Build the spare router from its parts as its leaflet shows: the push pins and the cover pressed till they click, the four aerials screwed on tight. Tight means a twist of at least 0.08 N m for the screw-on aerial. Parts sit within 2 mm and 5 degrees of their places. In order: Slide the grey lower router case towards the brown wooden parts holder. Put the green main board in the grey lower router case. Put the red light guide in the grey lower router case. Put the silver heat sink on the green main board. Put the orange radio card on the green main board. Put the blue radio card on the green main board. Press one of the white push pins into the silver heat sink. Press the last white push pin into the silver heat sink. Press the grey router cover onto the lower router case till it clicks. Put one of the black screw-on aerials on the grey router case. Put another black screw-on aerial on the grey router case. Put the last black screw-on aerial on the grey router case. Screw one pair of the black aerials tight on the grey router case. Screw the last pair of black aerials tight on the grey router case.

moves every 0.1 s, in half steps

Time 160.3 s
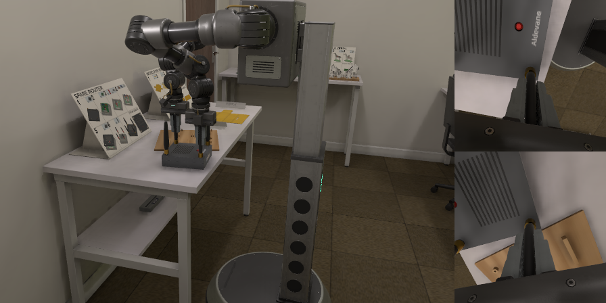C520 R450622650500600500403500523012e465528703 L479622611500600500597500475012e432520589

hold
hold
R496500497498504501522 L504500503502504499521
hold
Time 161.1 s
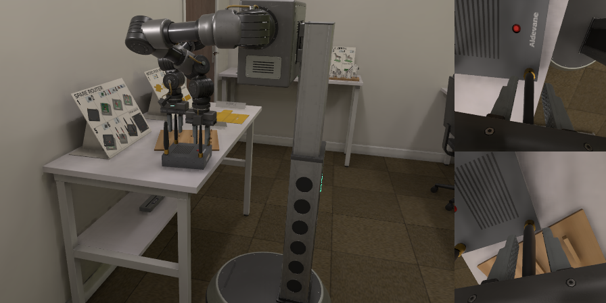C520 R449622650500600500403500526034e465528703 L479622612500600500596500473033e432521589

R502488499e496486496 L500486500
R500464500e493462499 L500462500
R500440500e491434500 L500440500
R500430500e495426503 L502432499
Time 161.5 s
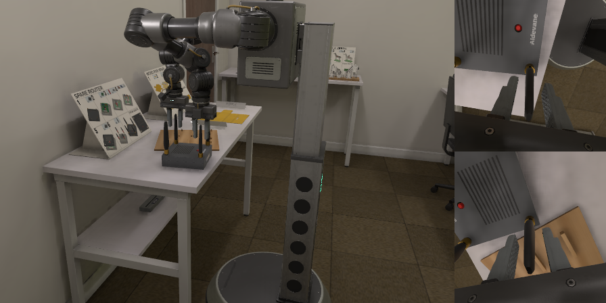C520 R449615650500600500403500526034e464522703 L479615612500600500596500473033e432515590

R503428501 L502430499
R500428500 L500430500
R506440499502488499500e500430496 L494438501499488498500
R514454497502464499500e501430493 L483452502499464498500
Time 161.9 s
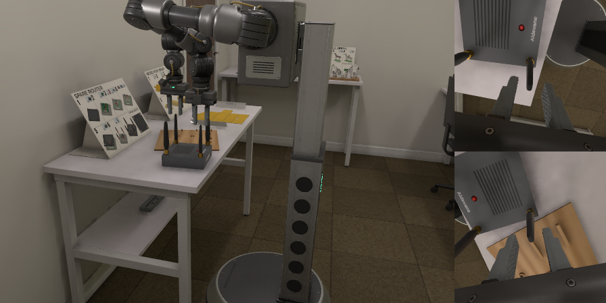C520 R450602650500600500402500521034e464509703 L478602612500600500598500478033e432501589

R527470496502438499500 L474472502499438498500
R535482494500422500500 L466484503500422500500
R540494496500410500500 L462494505500410500500e496482473
R541498498500404500500 L459498507500404500500
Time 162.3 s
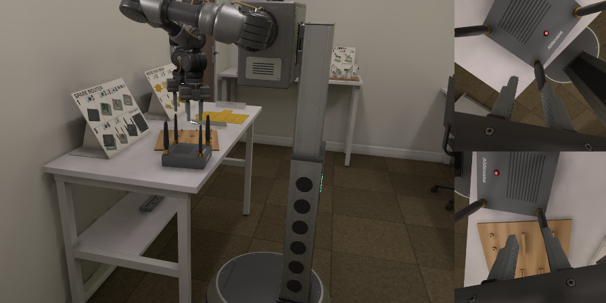C520 R457599649499600501405500467034e464502702 L472599612500600500595500531033e431495583

R542498495499402498500 L458498505500400500500
R544500494499400498500 L456498506500400500500
R543500492500400500500 L456500506500400500500
R544500494500398500500 L456502506500398500500e495496476
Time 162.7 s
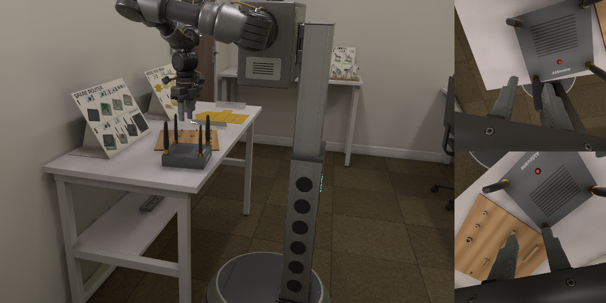C520 R465599648500600500447500415034e464500701 L463599613500600500554500584033e430494577

R542500495500400500500 L458502505500400500500
R543502497500400500500 L458500505500400500500
R544502494500400500500 L458500505500400500500
R543502492500400500500 L458500505500400500500
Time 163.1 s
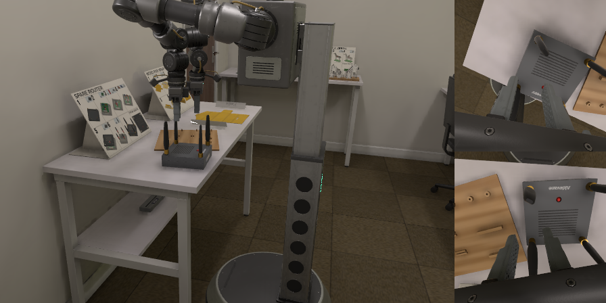C520 R474599647499600500512500401034e464498699 L455599614500600500489500599033e429494572

R543500492500398500500 L456502506500398500500e497504486
R544502494500400500500 L456502506500398500500
R540502496500410500500 L462502505498408501500
R534502497500424500500 L469502504500424500500
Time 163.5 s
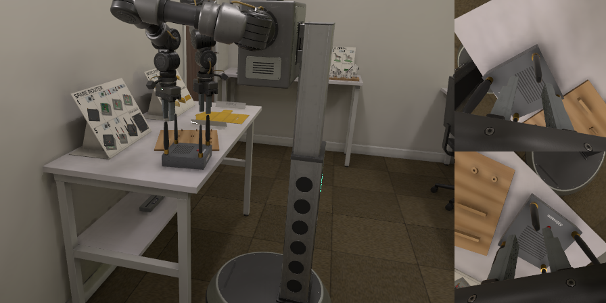C520 R482599646499600500569500428034e463499695 L447599615500600500431500572033e428496569

R521500498500448500500 L479500503500450500500
L490500503500476500500
R504500498502494499500
hold
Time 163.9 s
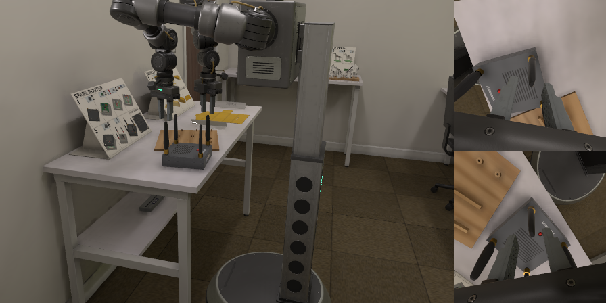C520 R484600646500600500580500440034e463499694 L445599616500600500420500560033e428497568

R500498500500500500500
hold
R500500500
R500504500 L500504500
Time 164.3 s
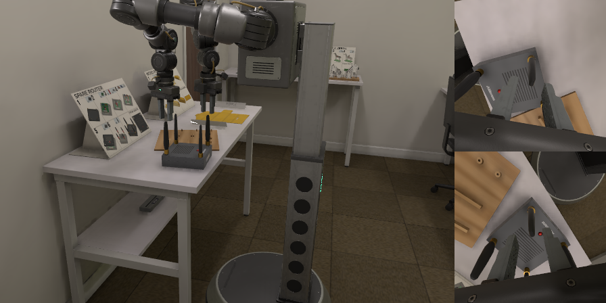C520 R484599646500600500580500440034e463499694 L445599616500600500420500560033e428497568

R502524499500504500500 L498524501500504500500
R503550496500506500500 L497548504500506500500
R504576498499506498500e494568492 L497576504e496554520
R500590500 L497588504e496568515
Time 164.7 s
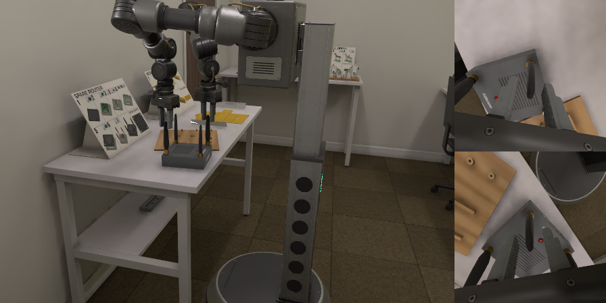C520 R484610645500600500578500438034e462507692 L445610616500600500422500562033e427503570

R498580501 L498580501e498564514
R500562500 L502562499
R502534499501500502500 L500534500
R504518500501500502466 L504518498501500502466
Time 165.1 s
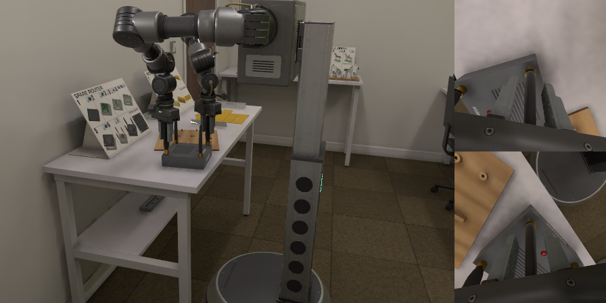C520 R484621645500600500578500438034e462518692 L444621616500600500422500562033e427514571

hold
hold
hold
hold
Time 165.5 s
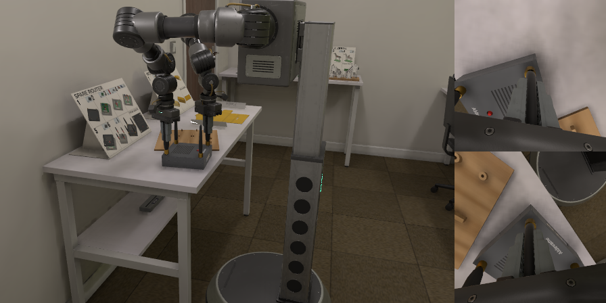C520 R484621645500600500578500438010e462519692 L445621616500600500422500562011e427514571

hold
R500500500500506500500 L500500500500508500500
R500500500500536500500 L500500500500542500500
R500500500500568500500 L500500500500582500500e498494501
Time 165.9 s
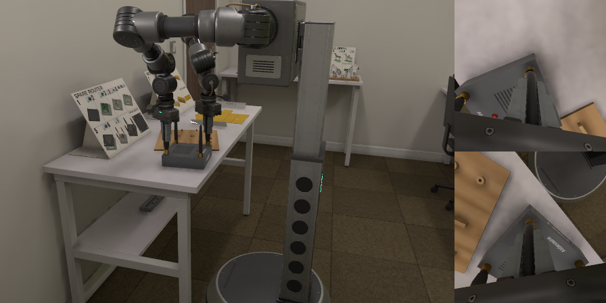C520 R484621645500600500568500427010e462519692 L445621616500600500434500575011e427514572

R500500500500590500500 L500500500500606500500e500498500
R500500500500594500500 L500500500500612500500
R500500500500596500500 L500500500500614500500e500500500
R500500500500594500500 L500500500500614500500e499508494
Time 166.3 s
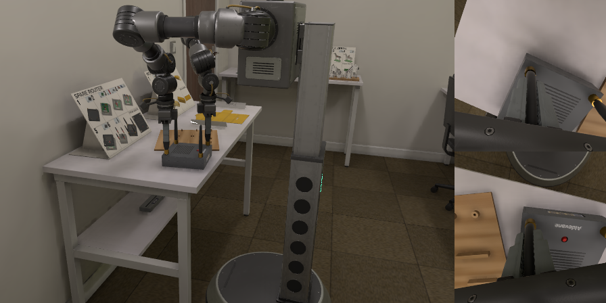C520 R484621645500600500512500401010e462521693 L445621616500600500503500600011e427513572

R500500500500594500500 L500500500500614500500
R500500500500596500500 L500500500500614500500e500500500
R500500500500598500500 L500500500500614500500e500500500
R498500501500596500500 L500500500500614500500
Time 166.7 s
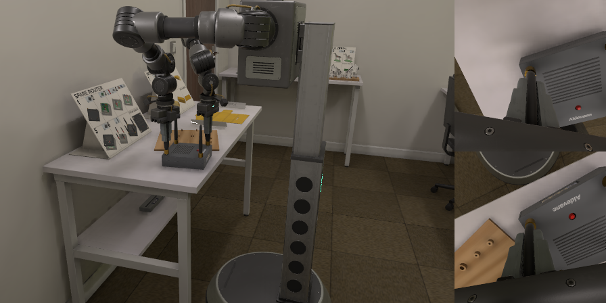C520 R484621645500600500450500414010e463523694 L445621616500600500571500570011e427514571

R498500501500594500500 L500500500500614500500
R500500500500594500500e500506509 L501500502500614500500e498502501
R500500500500596500500 L501500502500614500500
R500500500500596500500 L501500502500614500500
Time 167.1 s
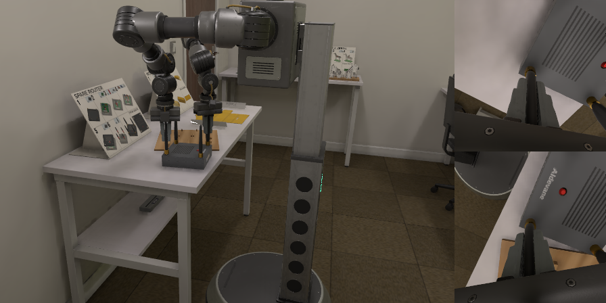C520 R484621645500600500408500460010e463525695 L445621616500600500600500501011e427513572

R500500500500596500500 L501500502500614500500e500502500
R501500502500594500500 L501500502500614500500
R501500502500594500500e502506504 L500500500500612500500e500502500
R501500502500596500500 L500500500500614500500e500502500
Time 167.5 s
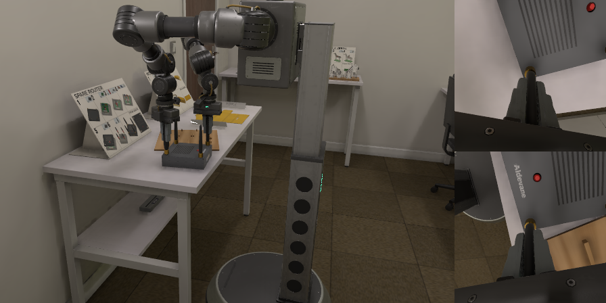C520 R484621645500600500403500523010e463527696 L444621616500600500573500432011e427513572

R501500502500596500500 L500500500500612500500
R501500502500596500500e498488492 L500500500500614500500
R501500502500594500500e496480488 L500500500500614500500
R501500502500588500500 L502500499500606500500
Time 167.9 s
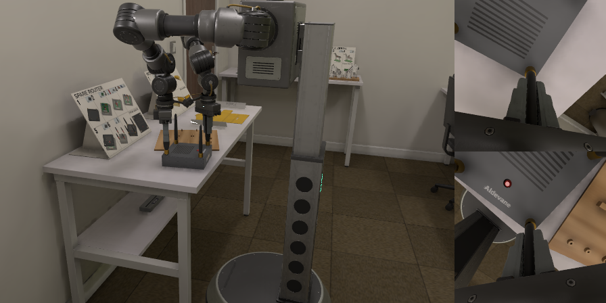C520 R484621645500600500435500576010e463525696 L444621616500600500506500400011e427511573

R501500502500560500500 L502500499500572500500
L502500499500532500500
hold
hold
R503500501500500500523 L502500499500500500523
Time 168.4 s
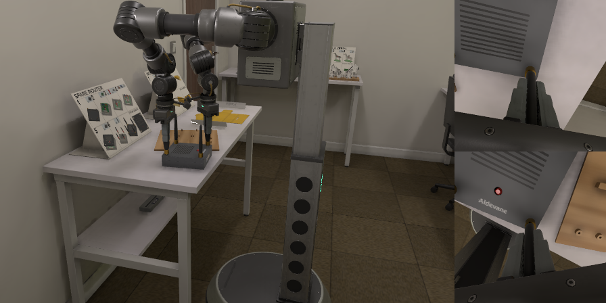C520 R484621645500600500451500587010e463526696 L444621616500600500483500401011e427510575

hold
hold
hold
hold
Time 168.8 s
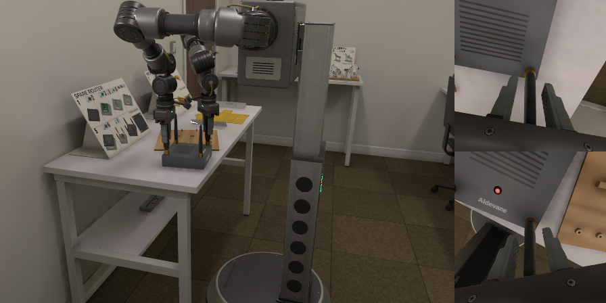C520 R484621646500600500451500587033e463526696 L445621616500600500483500401034e428510575

hold
R499500498500492500500 L498500501500492500500
R499500498500456500500 L498500501500456500500
R500500500500416500500 L500500500500416500500
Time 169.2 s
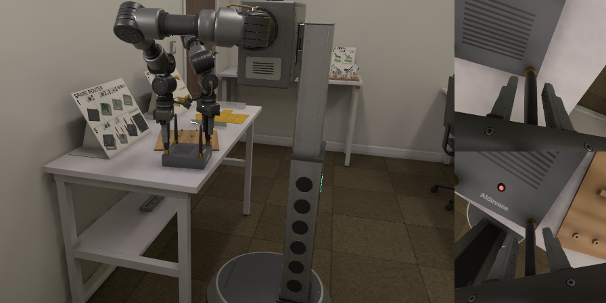C520 R484621645500600500436500577033e463526696 L444621616500600500501500400034e427510574

R500500500500390500500e497486490 L502500499500390500500
R500500500500384500500 L502500499500384500500
R500500500500384500500 L501500502500382500500
R500498500500384500500 L500500500500382500500
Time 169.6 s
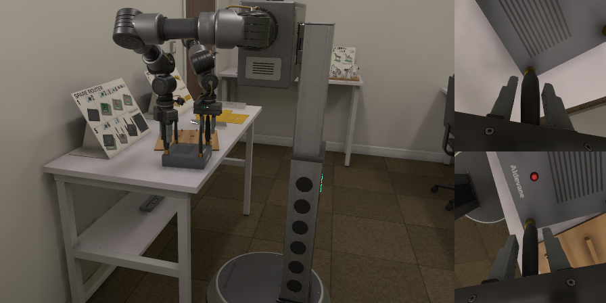C520 R484621645500600500401500511033e463524695 L445621616500600500571500429034e427515571

R500498500500382500500e497484490 L500500500500384500500
R500500500500382500500 L500500500500384500500
R502500499500382500500 L500500500500384500500
R502500499500384500500 L500500500500382500500
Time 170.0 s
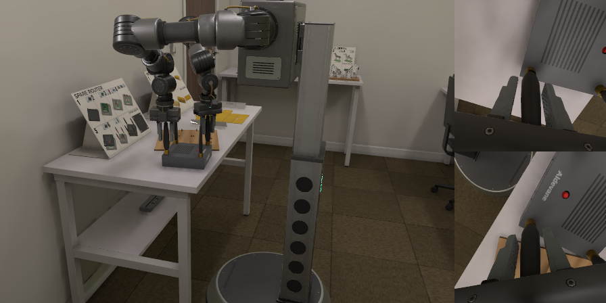C520 R484621645500600500422500437033e462521693 L444621616501600500600499500034e427519568

R500500500498384501500e498484492 L500500500500382500500e501516493
R500500500498384501500 L501500502500384500500
R500500500500382500500 L500500500500384500500
R502500499500382500500 L502500499500382500500
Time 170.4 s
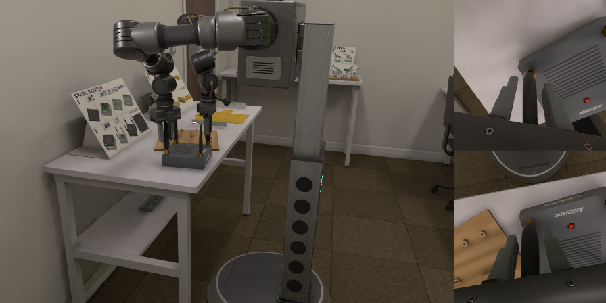C520 R484621645500600500490500401033e462519692 L444621616500600500571499571034e427523566

R500500500500384500500 L500500500498384501500
R498498501500384500500e498484492 L500500500500384500500
R501498502500382500500 L501500502500382500500e502512499
R500500500500382500500 L500500500500382500500e499494503
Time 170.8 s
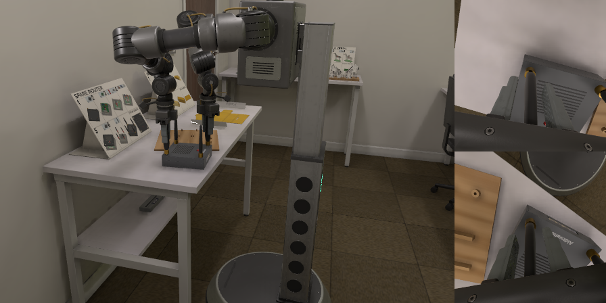C520 R484621645500600500563500422033e462516690 L445621616500600500500500600034e427527564

R502500499500382500500e500502500 L500500500500382500500
R500500500500384500500e501512511 L500498500500384500500e500500500
R500500500500384500500 L502500499500384500500e500500500
R498500501500382500500 L501500502500382500500e500490509
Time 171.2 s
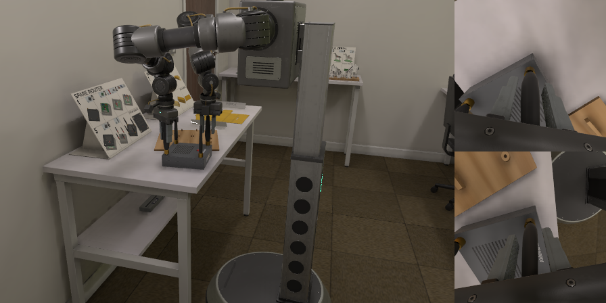C520 R484621645500600500599500490033e462517690 L445621616500600500429499570034e427526565

R500500500500382500500 L500500500500382500500
R500500500500384500500 L500498500500384500500
R502500499500384500500e501512511 L502500499500384500500e499500498
R500500500500384500500 L500500500500384500500e499494503
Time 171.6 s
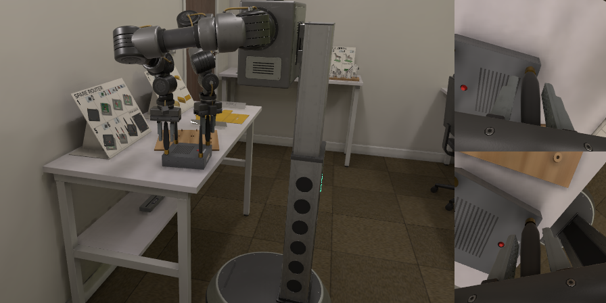C520 R484621645500600500578500563033e462516689 L445621616499600500400499500034e427527565

R501500502499384498500 L500500500500384500500
R501500502500382500500 L501500502499382498500e501514493
R500498500500384500500 L500500500500384500500e500508496
R501500497500392500466 L499500498500392500466e498490501
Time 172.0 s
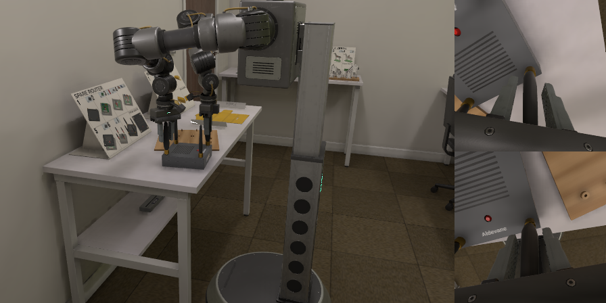C520 R484621645500600500511500599033e461515689 L445621616500600500429499429034e427528565

R500500500500426500500 L500500500500426500500
hold
R500500500500494500500 L500500500500494500500
hold
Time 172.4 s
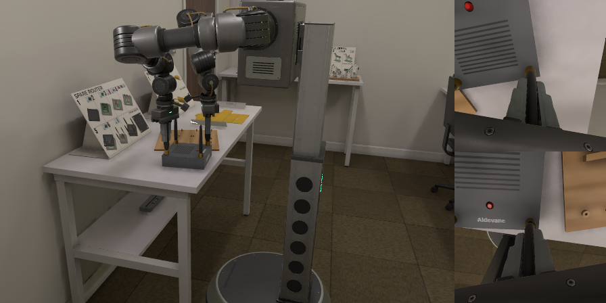C520 R484621645500600500487500599011e461514689 L444621616500600500448500415011e427526565

hold
R500500500500508500500 L500500500500508500500
R500500500500544500500 L501500502500544500500
R500500500500584500500 L500500500500584500500e498484505
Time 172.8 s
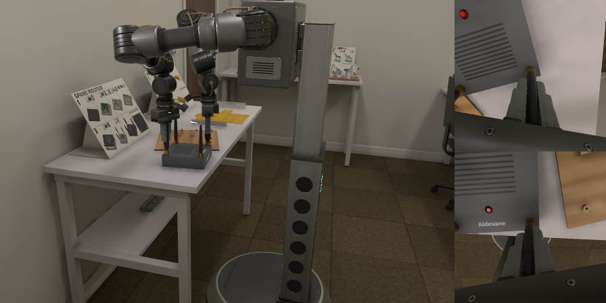C520 R484621645500600500505500600010e461515689 L444621616500600500433500426011e427526565

R500500500500610500500 L500500500500610500500
R500500500500616500500 L500500500500616500500
R500500500500616500500 L500500500500616500500e499478512
R500500500500616500500 L500500500500616500500
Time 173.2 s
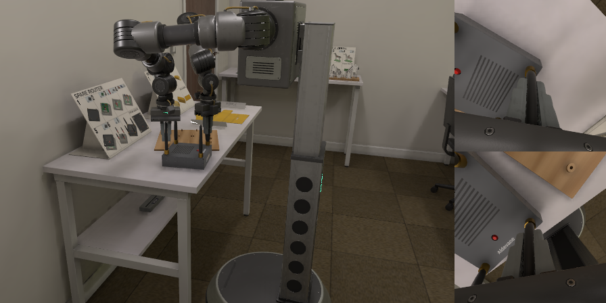C520 R484621645500600500573500568010e462518691 L445621616500600500400500493011e427523567

R500500500500616500500e500508509 L500500500500616500500
R501500502500618500500 L500500500500618500500
R501500502500618500500 L500500500500616500500e500480509
R501500502500618500500 L498500501500618500500
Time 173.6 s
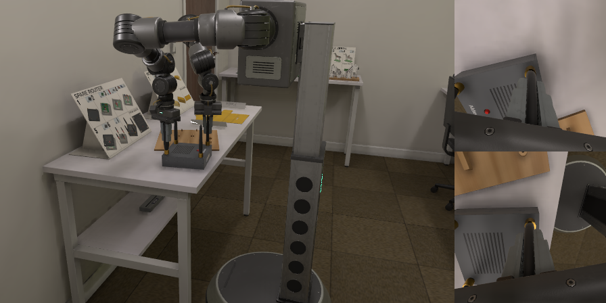C520 R484621645500600500600500496010e462520692 L445621616500600500425500566011e427519569

R501500502500618500500 L498500501500618500500e501474515
R503500501500616500500 L498500501500616500500
R503500501500616500500e500510509 L498500501500618500500
R503500501500618500500 L498500501500618500500
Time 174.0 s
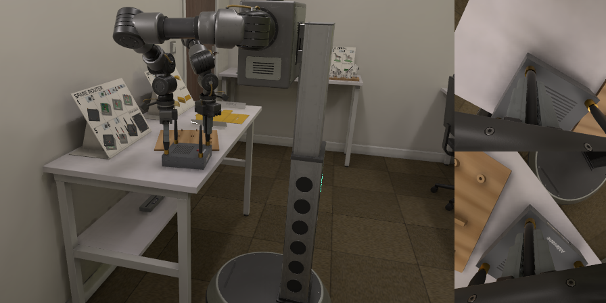C520 R484621645500600500568500426010e462523694 L445621616500600500494500600011e427514572

R503500501500616500500 L498500501500616500500e500500500
R501500502500616500500 L498500501500616500500
R500500500500616500500e502508504 L500500500500616500500
R500500500500616500500 L500500500500616500500e500500500
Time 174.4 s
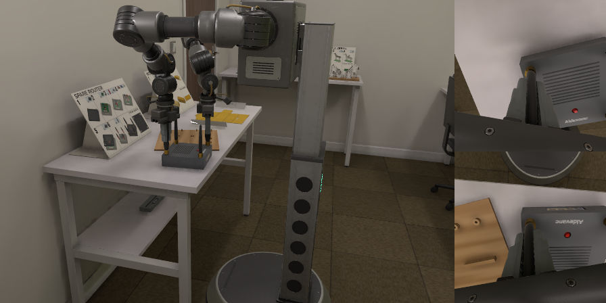C520 R484621645500600500496500400010e463525695 L445621616500600500566500575011e427513572

R500500500500616500500 L500500500500616500500
R500500500500618500500 L500500500500618500500e498508492
R500500500500618500500 L500500500500618500500e498504496
R500500500500618500500 L500500500500616500500
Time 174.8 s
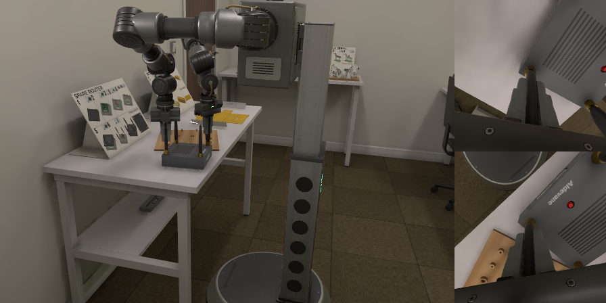C520 R484622645500600500426500433010e463527696 L444621616500600500600500506011e427514572

R500500500500616500500e500496496 L501500502500616500500e502502499
R500500500500616500500e498482487 L503500501500616500500
R500500500500616500500 L503502501500616500500e499496503
R500500500501616502500 L503502501500618500500e499502498
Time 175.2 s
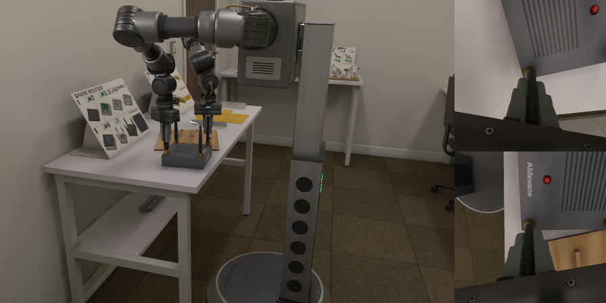C520 R484622645500600500400500504010e463526696 L444621616500600500575500434011e427513572

R500500500500618500500 L503502501500618500500e498506496
R500500500500618500500 L503502501500618500500
R500500500500618500500 L504502498500618500500
R500502500500610500500 L504502498500610500500
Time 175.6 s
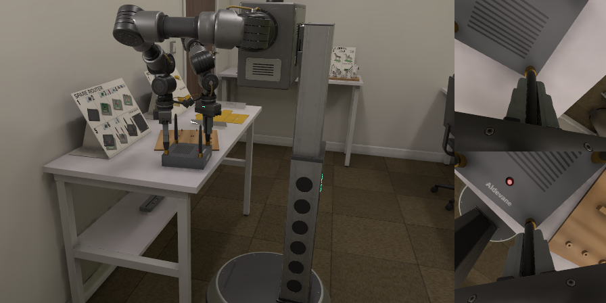C520 R484622645500600500433500574010e464528697 L444621616500600500506500400011e427513573

R500502500500572500500e502502499 L504502498500572500500
R500500500500532500500 L504502498500532500500
hold
hold
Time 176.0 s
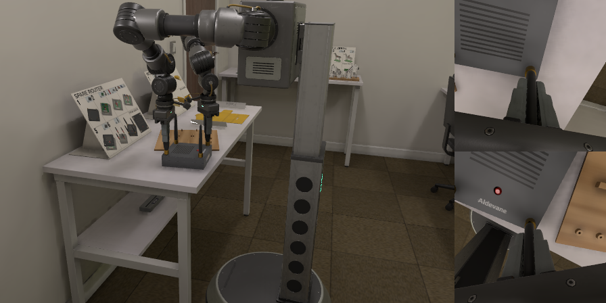C520 R484622645500600500451500587010e464528697 L444621616500600500483500401011e427511574

R500500500500500500523 L504500498500500500523
hold
hold
hold
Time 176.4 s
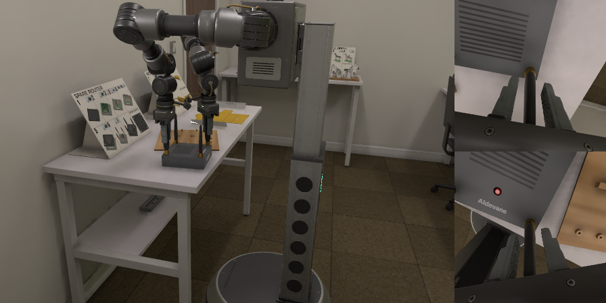C520 R484622645500600500451500587033e464528697 L445621616500600500483500401034e427511574

hold
hold
R502500499500492500500 L499500503500492500500
R502500499500456500500 L501500502500456500500
R500500500500416500500 L500500500500416500500
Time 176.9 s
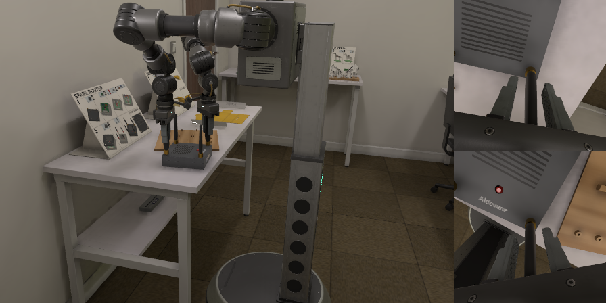C520 R484622645500600500443500582033e464528697 L445621617500600500493500400034e427512573

R500500500500390500500 L499500498500390500500
R500500500500384500500 L500500500500384500500
R500500500500382500500e496484493 L500502500500382500500
R500500500500384500500 L500500500500384500500
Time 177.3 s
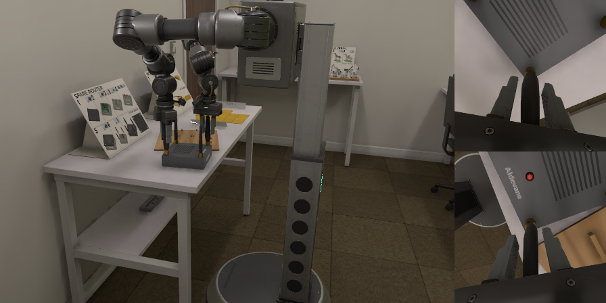C520 R484622645500600500402500521033e463527696 L445622616500600500563500422034e427516570

R500500500500382500500 L500500500500382500500
R500500500500382500500 L502500499500382500500e499516489
R500500500500384500500 L500500500500384500500
R500500500500382500500 L500500500500384500500
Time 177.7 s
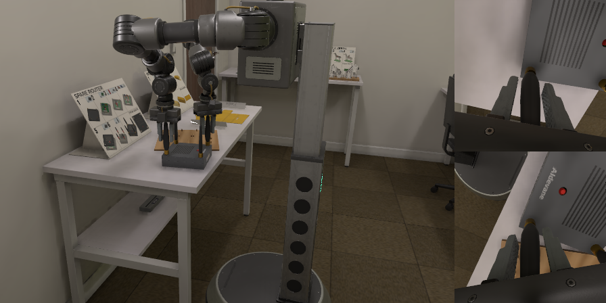C520 R484622645500600500416500446033e463524695 L445621616500600500599500490034e427520568

R502500499500382500500e496486493 L500500500500382500500
R500498500500384500500 L500500500500384500500
R500498500500384500500 L500500500500384500500
R500500500500384500500e496484496 L500500500500384500500
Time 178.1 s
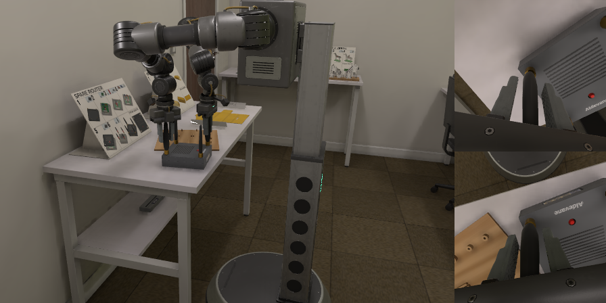C520 R484622645500600500480500402033e462522693 L444622616500600500578500563034e427524566

R503500501498382501500 L501500502500382500500
R501500502498384501500 L501500502500384500500e501516493
R500500500500384500500 L502500499500384500500e501502502
R500500500500384500500 L500500500500384500500e499492503
